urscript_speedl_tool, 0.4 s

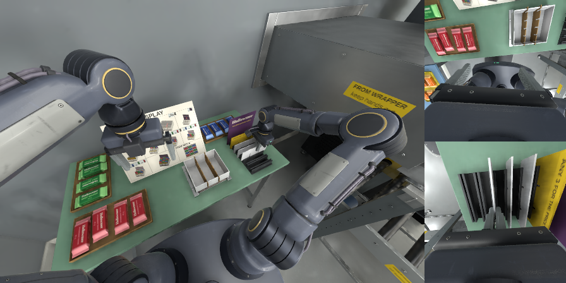R 239 592 474, 0 100 -1, -46 1 89, 2. L -168 322 215, 0 100 0, 96 0 27, 110. Base. Camera 1533, 0 75 66, 100 0 0

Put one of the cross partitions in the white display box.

speedl(in_tool([0.040, -0.002, -0.144, 0.00, 0.00, 0.00]), a=5) # right
rq_move(254) # right
speedl(in_tool([0.000, 0.000, 0.000, 0.00, 0.00, 0.00]), a=5) # left
rq_move(0) # left
set_base([0.000, 0.000, 0.000])
